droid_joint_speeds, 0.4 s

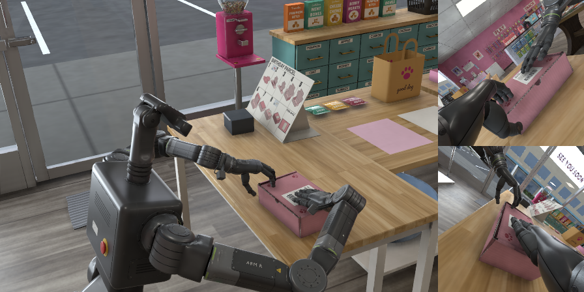R joints 82 35 -54 76 108 -72 -52, 603 -100 806, 0 29 -96, 12 95 28, 30, tips 55 104 74, 26 144 97, 4 153 102, -17 145 97, -40 123 85. L joints 86 51 -73 130 30 -64 63, 545 102 838, 40 -16 -90, -84 34 -43, 57, tips 15 -11 124, 21 -83 125, 4 -83 125, -12 -83 122, -28 -85 110. Torso joints 128. Base. Camera -228 -1136 1738, 40 80 -45, 88 -47 -5

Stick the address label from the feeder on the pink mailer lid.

[0.00, 0.00, 0.00, 0.00, 0.00, 0.00, 0.00, 0.69, 0.000, 0.000, 0.000, 0.000, 0.000, 0.000, 0.000, 0.000, 0.000, 0.000, 0.000, 0.000, 0.000, 0.000, 0.000, -0.01, 0.00, 0.00, 0.00, -0.02, 0.01, 0.00, 0.40, 0.000, 0.000, 0.000, 0.000, 0.000, 0.000, 0.000, 0.000, 0.000, 0.000, 0.000, 0.000, 0.000, 0.000, 0.000, 0.000, 0.000, 0.000, 0.000]
